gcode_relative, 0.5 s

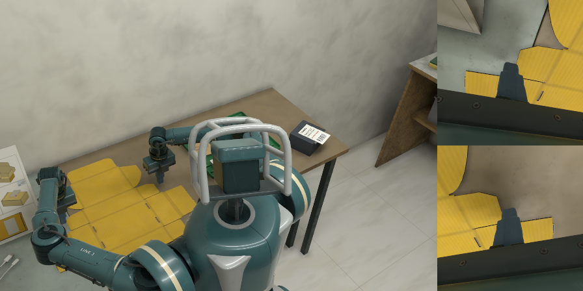R 543 -150 38, 0 0 -100, -16 -99 0, 0. L 603 219 40, 0 0 -100, -15 -99 0, 0. Base. Camera -440 546 1274, 53 -53 -66, -68 -73 5

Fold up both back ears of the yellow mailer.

T1 G91 G1 X1.4 Y5.9 Z-28.1 A-0.4 B0.2 C0.3 S0.0
T2 G91 G1 X-1.6 Y-2.6 Z-32.1 A0.0 B-0.1 C-0.5 S0.0
